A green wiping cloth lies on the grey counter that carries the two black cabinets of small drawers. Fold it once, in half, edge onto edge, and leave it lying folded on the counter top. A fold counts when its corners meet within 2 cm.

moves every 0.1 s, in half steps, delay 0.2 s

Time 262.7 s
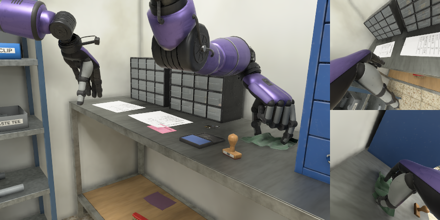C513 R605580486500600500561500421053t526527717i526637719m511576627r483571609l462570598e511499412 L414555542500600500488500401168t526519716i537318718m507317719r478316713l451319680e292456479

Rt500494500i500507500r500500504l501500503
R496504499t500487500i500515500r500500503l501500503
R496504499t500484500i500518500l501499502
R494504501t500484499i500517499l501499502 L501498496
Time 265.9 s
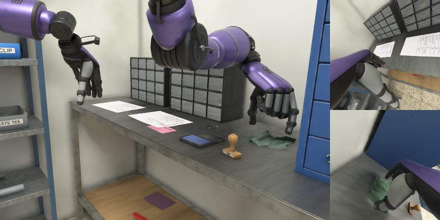C513 R604570487500600501560501420080t527509718i527655720m511576629r483570615l462568604e510499413 L414555542500600500488500401168t526519716i537318718m507317719r478316713l451319680e292456479

R501514494t500504500i500496500m501500500r500499500l501500500
R501512496t500504500i500496500r500499501
R501514496t500504500i500495500m500500501r500500501l500500501
R501514496502498500500t500511500i500488500m500500495r500501496l500501496
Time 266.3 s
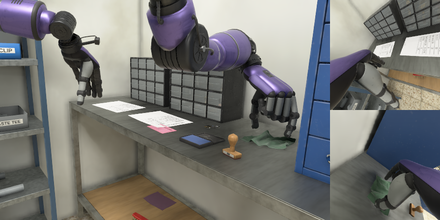C513 R605573486500600500561500421069t527516718i527647720m511576627r483571614l463569602e510499412 L414555542500600500488500401168t526519716i537318718m507317719r478316713l451319680e292456479

R501514496t500504500i500496500m500500501r500500501l500500501
R499512496t500502500i500498500m500500502r500500501l501499502
R498512498t500498500i500503500m500500504r500500503
R498510498
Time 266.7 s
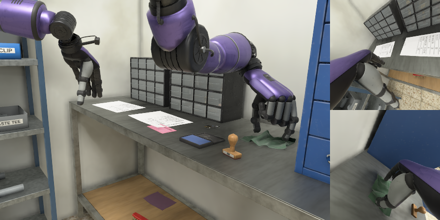C513 R605577486499600501562501421058t527524718i527639720m511576627r483570613l463569602e510500412 L414555542500600500488500401168t526519716i537318718m507317719r478316713l451319680e292456479

R500506498
hold
hold
R498498498
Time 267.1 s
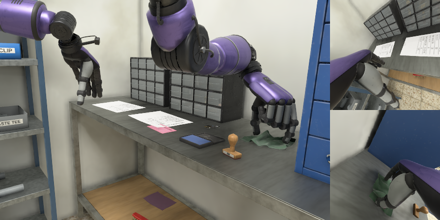C513 R605579486499600501562501421061t527522718i527642720m511576630r483570616l463568604e510500412 L414555542500600500488500401168t526519716i537318718m507317719r478316713l451319680e292456479

hold
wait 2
R499500496t500499500i500502500
R499502496
R498504498
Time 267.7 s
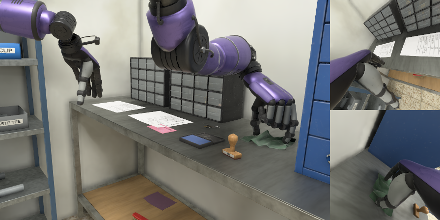C513 R605579486500600501562501421061t527522718i527642720m511576630r483570616l463568604e510500412 L414555542500600500488500401168t526519716i537318718m507317719r478316713l451319680e292456479

R500504498
hold
R498504498
hold
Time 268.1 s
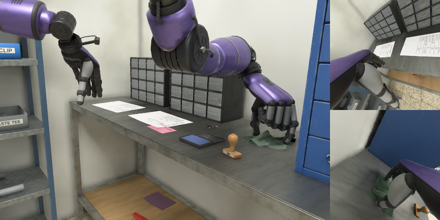C513 R605580486500600500562500421062t527521718i526643720m511576630r483570616l463568604e510500412 L414555542500600500488500401168t526519716i537318718m507317719r478316713l451319680e292456479

R498506498
Rt500498500i500501500
R501506496500498502500
Rt499495500i499503500
Ri500504500 L500498498
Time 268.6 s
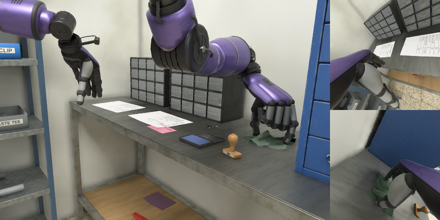C513 R605580486500600500562500421063t527521718i526644720m511576630r483570616l463568604e510500412 L414555542500600500488500401168t526519716i537318718m507317719r478316713l451319680e292456479

R499506494t499496500
hold
R499508496t500496500i500505500
R499508496
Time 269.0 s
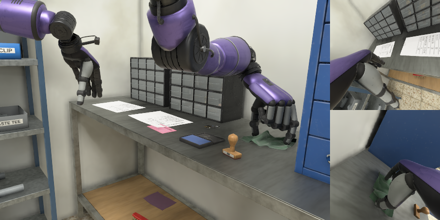C513 R605580486500600500562500422068t526517718i526646719m511576630r483570616l463568604e511500412 L414555542500600500488500401168t526519716i537318718m507317719r478316713l451319680e292456479

Rt500494500i500507500
R501506494t500495499i500506499
Rt500494499i500507499
R501506494i500505500
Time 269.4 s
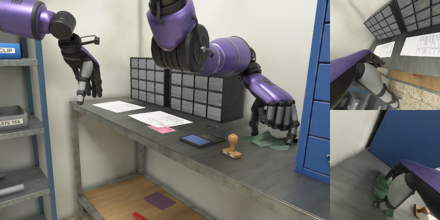C513 R605580485500600500562500422074t526513718i526650719m511576630r483570616l463568604e511500412 L414555542500600500488500401168t526519716i537318718m507317719r478316713l451319680e292456479

Rt501495500i501505501
R501506496
R501508496
Rt500502501
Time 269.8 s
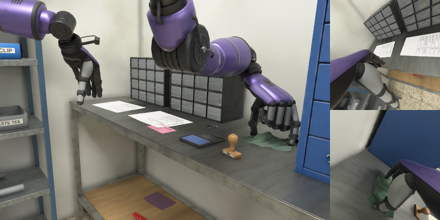C513 R605580485500600500562500422085t526506717i526659719m511576630r483570616l463568604e511500412 L414555542500600500488500401168t526519716i537318718m507317719r478316713l451319680e292456479

Rt501508501i500495501m500500498r499500498l500501499
Rt501513501i500490501m500499494r500500495l500501496
Rt501518501i501484501r500500495l501501495
R499508496t501517500i501483500m500500494r500500495l501501496
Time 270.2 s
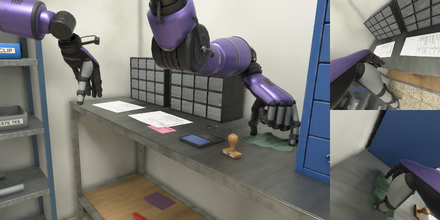C513 R606580485500600500562500422083t526508718i526659720m511576629r483570615l463569603e511500412 L414554542500600500488500401168t526519716i537318718m507317719r478316713l451319680e292456479

Rt501510500i501489500m500500497
R499508496t500496500i500501500m500500502r500500501l501500502
Rt500486500i500510500m500500507r500500504l500499503
Rt499483500i499512500m500501507
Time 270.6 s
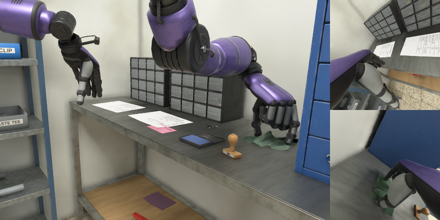C513 R606580485500600500562500422060t527524718i527645720m511576623r483570610l463570599e511500411 L414555542500600500488500401168t526519716i537318718m507317719r478316713l451319680e292456479

R499508496t500486499i500512499r500500504l500500503
R499508496t500491499i500508499l500500503
Rt500494499
Rt500497500
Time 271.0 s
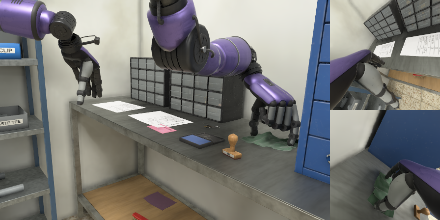C513 R606580485500600500562500422086t526505717i526658719m511576630r483570615l463569604e511500411 L414555542500600500488500401168t526519716i537318718m507317719r478316713l451319680e292456479

Rt500497500i500503500
R501506496
R501506494t501497500i500504500
hold
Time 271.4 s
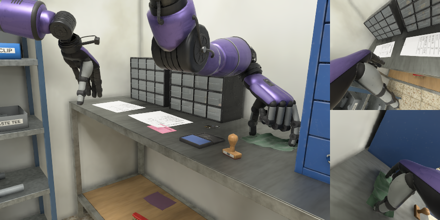C513 R606581485500600500562500422091t526501717i526662719m511576630r483570616l462569604e511500411 L414555542500600500488500401168t526519716i537318718m507317719r478316713l451319680e292456479

Rt501496500i501504500
R501506496
Rt501496500i501504500
R501508494
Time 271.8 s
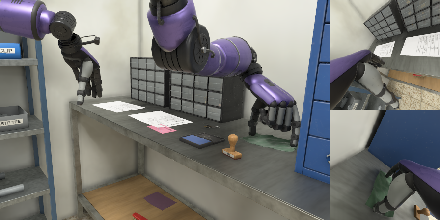C513 R606581484500600500562500422098t526497717i526667719m511576630r483570616l462569604e511500411 L414555542500600500488500401168t526519716i537318718m507317719r478316713l451319680e292456479

Rt501496501i500504501
Rt500497501
R501508496t500496500i500503500
Rt500498500
